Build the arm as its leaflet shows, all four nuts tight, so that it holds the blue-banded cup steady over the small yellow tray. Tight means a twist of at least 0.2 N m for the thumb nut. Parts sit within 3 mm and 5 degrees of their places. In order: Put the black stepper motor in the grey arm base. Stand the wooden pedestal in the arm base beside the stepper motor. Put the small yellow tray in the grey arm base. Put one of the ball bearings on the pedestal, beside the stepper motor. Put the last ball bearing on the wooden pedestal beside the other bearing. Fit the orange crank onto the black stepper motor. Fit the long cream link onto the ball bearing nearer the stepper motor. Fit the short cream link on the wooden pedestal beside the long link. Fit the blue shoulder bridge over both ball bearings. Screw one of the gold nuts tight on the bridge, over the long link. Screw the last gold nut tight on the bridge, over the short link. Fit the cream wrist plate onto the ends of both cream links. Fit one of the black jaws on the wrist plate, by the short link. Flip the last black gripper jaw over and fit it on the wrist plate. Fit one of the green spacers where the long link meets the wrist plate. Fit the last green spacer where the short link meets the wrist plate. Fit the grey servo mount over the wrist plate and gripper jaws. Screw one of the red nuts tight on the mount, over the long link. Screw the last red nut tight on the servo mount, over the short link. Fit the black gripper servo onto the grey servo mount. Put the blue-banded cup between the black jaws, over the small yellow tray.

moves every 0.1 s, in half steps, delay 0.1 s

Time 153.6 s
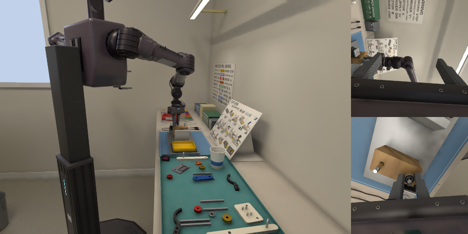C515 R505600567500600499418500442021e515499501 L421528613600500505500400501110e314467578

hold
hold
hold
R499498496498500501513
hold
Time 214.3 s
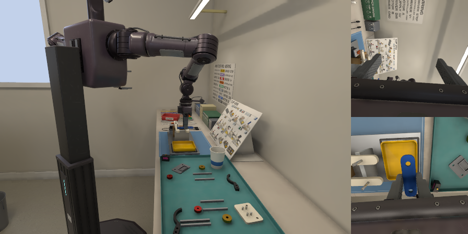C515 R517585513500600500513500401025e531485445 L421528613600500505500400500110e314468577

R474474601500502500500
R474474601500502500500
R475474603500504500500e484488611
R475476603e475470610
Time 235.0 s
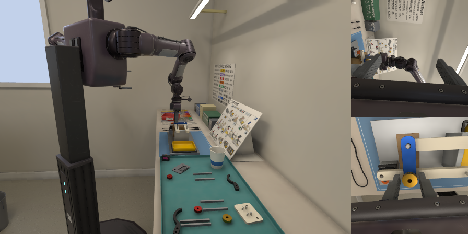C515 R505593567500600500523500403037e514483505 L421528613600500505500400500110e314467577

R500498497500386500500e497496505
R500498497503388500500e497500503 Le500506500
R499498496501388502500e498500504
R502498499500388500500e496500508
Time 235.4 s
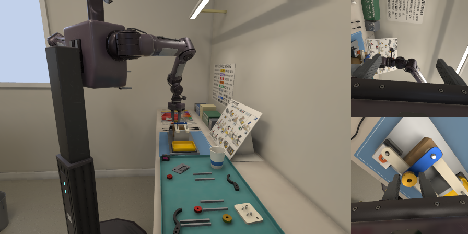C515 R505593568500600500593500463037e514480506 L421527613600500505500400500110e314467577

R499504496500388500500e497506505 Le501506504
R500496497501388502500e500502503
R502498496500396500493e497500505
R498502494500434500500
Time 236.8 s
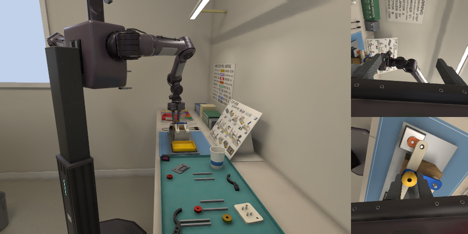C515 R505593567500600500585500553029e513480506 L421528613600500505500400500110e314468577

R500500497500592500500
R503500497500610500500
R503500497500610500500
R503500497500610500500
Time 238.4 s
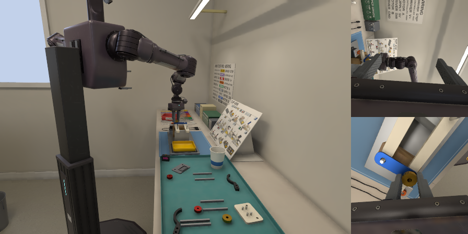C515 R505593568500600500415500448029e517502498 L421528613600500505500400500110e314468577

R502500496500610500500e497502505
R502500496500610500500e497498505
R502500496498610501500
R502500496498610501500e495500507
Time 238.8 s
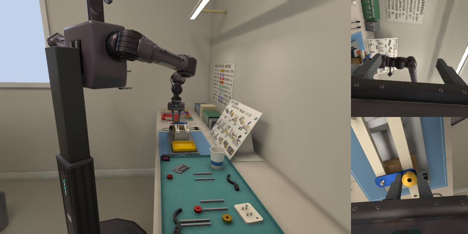C515 R505593568500600500402500518029e517502498 L421528613600500505500400500110e314468576

R502500496500602500510
R502500496500564500508
hold
hold
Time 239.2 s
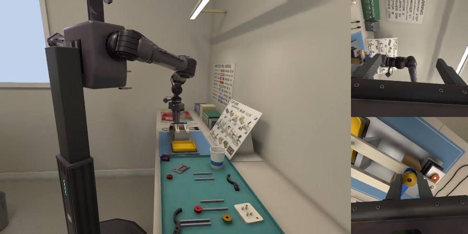C515 R505593567500600500437500577029e516503498 L421528613600500505500400500110e314468576

R502500496500500500500
hold
R497498497
hold
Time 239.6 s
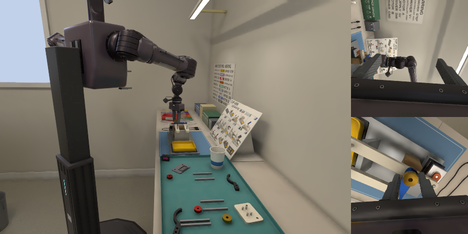C515 R505594567500600500437500578037e516503498 L421528613600500505500400500110e314468576

hold
hold
hold
R500498497500452500500e498486510
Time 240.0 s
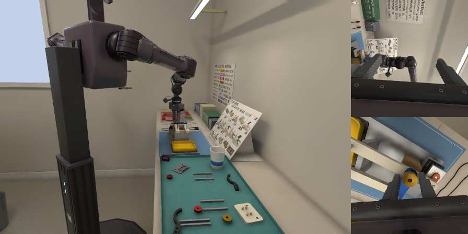C515 R505594567500600500437500578037e516503498 L421528613600500505500400500110e314468576

R500498497502404499500
R499498498502388499500
R500498497500388500500e497472518
R500498497500388500500
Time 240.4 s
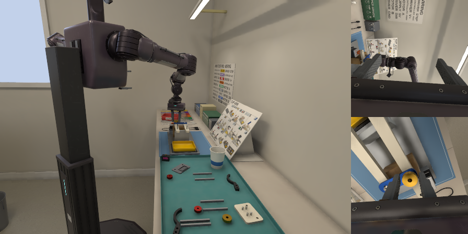C515 R505594567500600500402500521037e517500499 L421528613600500505500400500110e314468577

R500498497500388500500
R500500497500388500500
R500498497501388502500e496472514
R499498496500386500500
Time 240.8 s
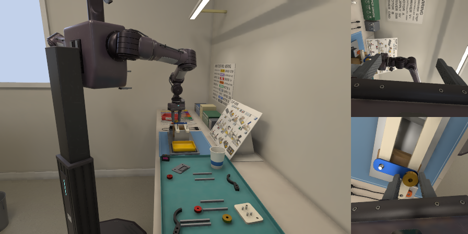C515 R505594568500600500420500440037e516494501 L421528613600500505500400500110e314468577

R500498497500388500500
R500498497500388500500e488468517
R500498497502388499500
R500498497500388500500
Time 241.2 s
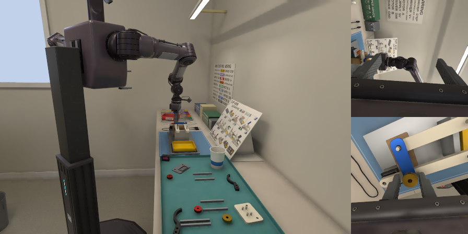C515 R505593568500600500493500400037e515487504 L421527613600500505500400500110e314468577

R499498496500388500500
R500498497501388502500e492482512
R500498497501386502500e497496505
R499498496500388500500e500508503
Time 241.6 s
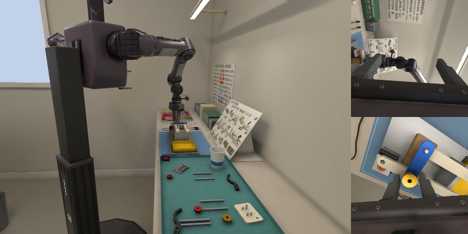C515 R505594568500600500578500438037e514481506 L421528613600500505500400501110e314468576

R501498494500388500500e498504504
R500500497501386502500e497500505
R500498497503388500500e495500504 Le501504502
R499498496502388499500e497504503 Le501502502
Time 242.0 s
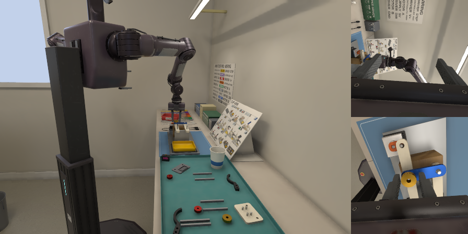C515 R505594568500600500600500507037e514481506 L421528613600500505500400500110e314468577

R500498497500396500493e497510503
R500500497500434500500
hold
R500498497500496500493
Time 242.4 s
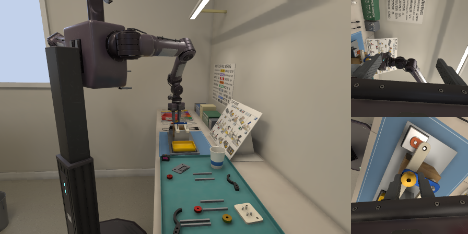C515 R505594567500600500578500563030e514481506 L421528613600500505500400500110e314467577

R502498499500500500493
hold
R502498499500502500493
R502498499500502500504
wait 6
R502498499500548500500
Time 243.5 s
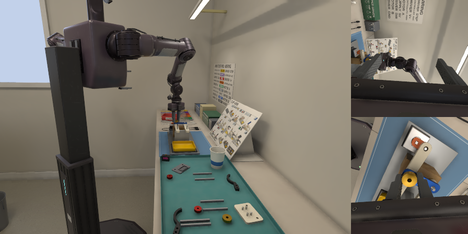C515 R505594567500600500577500563029e514481506 L421528613600500505500400500110e314468577

R502498499500596500500
R502498499500614500500
R504498499500616500500
R504498499502616499500
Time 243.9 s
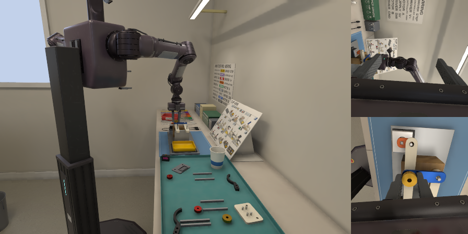C515 R505594567500600499599500513029e515486504 L421528613600500505500400500110e314468577

R504498499502616499500
R504498499500616500500
R504498499502616499500
R506498498502616499500
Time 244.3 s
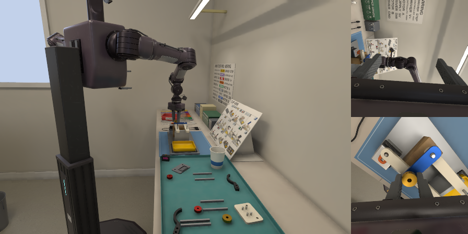C515 R505594567499600499574500433029e516493501 L421528613600500505500400500110e314468577

R506498498500616500500
R505498496499616498500
R505498496499616498500
R505498496500616500500
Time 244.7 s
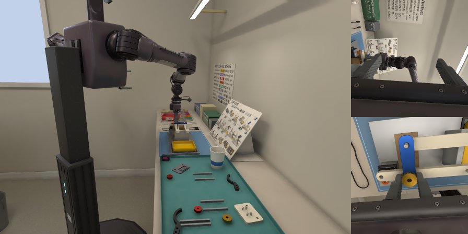C515 R505594567499600500497500400029e517500499 L421528613600500505500400500110e314468577

R505498496500616500500e498504501
R503498495499616498500
R503498495499616498500e498494504
R503498495500616500500e498492507
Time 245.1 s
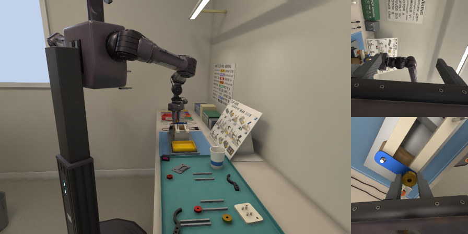C515 R505594568500600500416500446029e517502498 L421528613600500505500400501110e314468577

R503498495500614500500e498496504
R503498495500614500500e497504505
R503498495498614501500e495506507
R502498496498616501500e495500507
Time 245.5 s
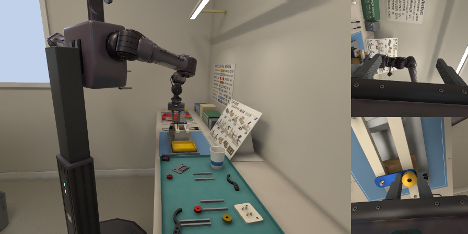C515 R505594568500600500402500518029e517502498 L421528613600500505500400501110e314468577

R502498496500608500510e497500505
R502498496500568500508
R502498496500524500500
hold
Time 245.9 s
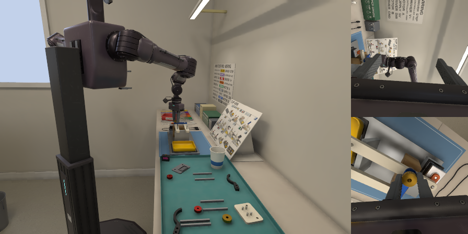C515 R505594567500600500438500578029e516503498 L421528613600500505500400500110e314468576

hold
hold
hold
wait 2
R499498496500452500500
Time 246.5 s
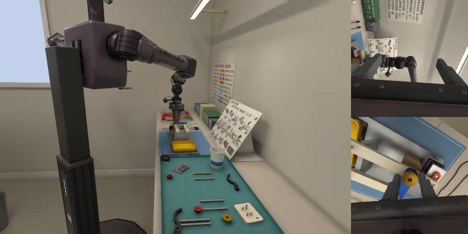C515 R505594567500600500439500579037e516503498 L421528613600500505500400500110e314468576

R499498496500404500500
R500498497500390500500e497476515
R499498498500388500500
R499498498501386502500
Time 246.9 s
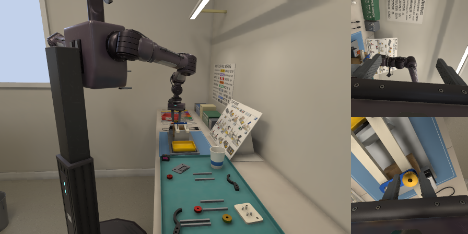C515 R505594567500600499403500524037e517499499 L421528613600500505500400500110e314468577

R497500497501388502500e497472513
R500498497502388499500
R500498497502388499500
R500498497500388500500
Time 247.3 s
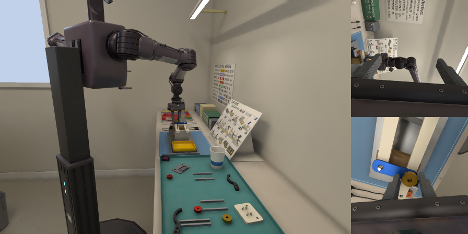C515 R505594568500600500425500434037e516492502 L421528613600500505500400500110e314468577

R500498497500388500500e491470518
R500498497500388500500
R500498497500388500500
R500498497501386502500e488468520
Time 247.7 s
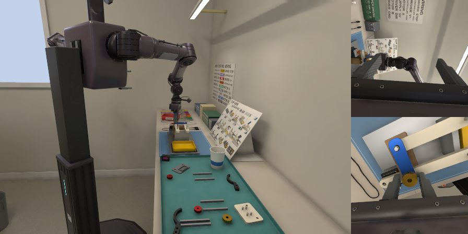C515 R505594568500600499490499401037e515487504 L421528613600500505500400501110e314468576

R499498496501386502500
R501498494502388499500e493484511
R499500496502388499500e498502504
R500498497501388502500e500504503
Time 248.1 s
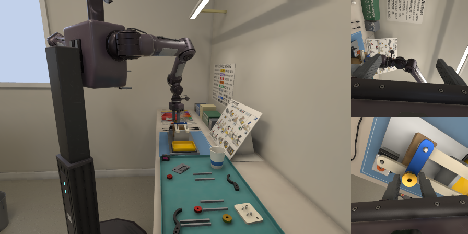C515 R505594567500600500569500428037e514481506 L421527613600500505500400500110e314467577

R500498497500388500500e498504504
R500498497500388500500e495502507
R499498496500388500500e497500505
R500498497501388502500e500504503
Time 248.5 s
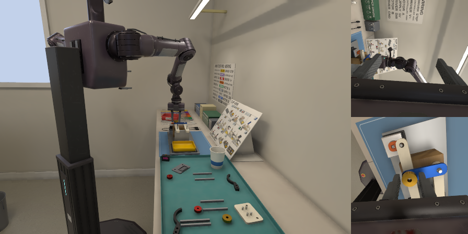C515 R505594567500600500600500504037e514481506 L421527613600500505500400500110e314468577

R500500497501394502493e502512499
R502498499500434500500
hold
hold
